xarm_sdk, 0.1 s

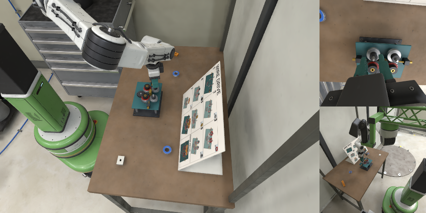R 664 -29 140, 0 0 -100, 21 -98 0, 29. Base. Camera 781 -702 935, -9 55 -83, 100 7 -6
arm.set_servo_cartesian([664.0, -29.1, 140.0, 179.8, -0.3, 11.9])
arm.set_gripper_position(263)
base.move(0.0, 0.0, 0.0)

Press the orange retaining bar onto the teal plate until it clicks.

arm.set_servo_cartesian([668.9, -2.4, 160.7, 179.8, -0.2, 9.4])
arm.set_gripper_position(291)
